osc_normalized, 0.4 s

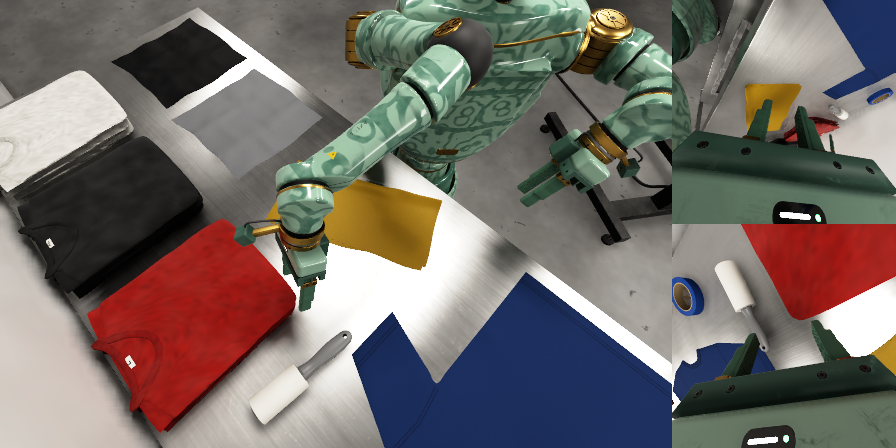R 597 -381 135, 37 -13 -92, -86 -43 -28, 73. L 426 53 180, 17 -51 -84, 90 -26 34, 33. Camera 773 -309 727, -45 0 -89, -1 100 0

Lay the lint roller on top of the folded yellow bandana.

[0.550, 0.034, -0.112, -0.338, 0.013, 0.180, -0.47, 0.003, 0.001, -0.001, 0.000, 0.000, 0.000, 0.40]
